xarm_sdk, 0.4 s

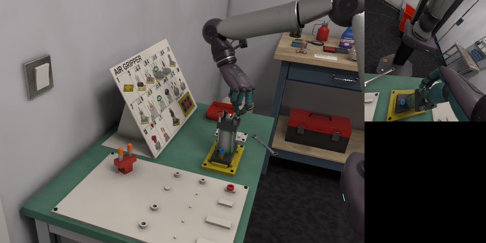R 471 -64 160, 0 0 -100, -87 50 0, 0, tips 15 40 124, 24 55 126, 6 55 125, -10 43 56, -22 42 51. Base. Camera 344 881 588, 27 -85 -46, -94 -33 6
arm.set_servo_cartesian([471.0, -63.9, 160.1, -179.9, 0.1, -119.8])
arm.set_gripper_position(0)
arm.move_thumb(15.2, 39.9, 124.5)
arm.move_index(24.4, 54.7, 125.5)
arm.move_middle(6.1, 55.2, 125.1)
arm.move_ring(-9.9, 43.1, 56.1)
arm.move_little(-22.1, 42.0, 51.4)
base.move(0.0, 0.0, 0.0)

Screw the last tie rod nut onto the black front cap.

arm.set_servo_cartesian([470.9, -63.1, 151.6, -180.0, 0.1, -119.8])
arm.move_thumb(16.6, 47.9, 122.1)
arm.move_index(23.1, 50.0, 123.8)
arm.move_middle(6.0, 52.0, 123.9)
arm.move_ring(-9.9, 43.3, 55.8)
arm.move_little(-21.6, 41.7, 51.7)
